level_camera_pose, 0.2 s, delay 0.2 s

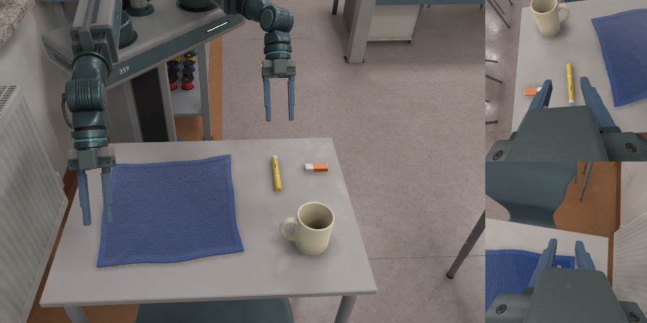R -283 650 528, 7 76 -64, -99 0 -12, 29. L 94 646 851, 4 74 -67, -100 1 -5, 45. Camera 1565, 0 69 73, 100 0 0
R429663382507576436401500488029 L523661463504574433400501495045

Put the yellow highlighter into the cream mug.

R429674382508575434401500488029 L523673463504573432400501495045
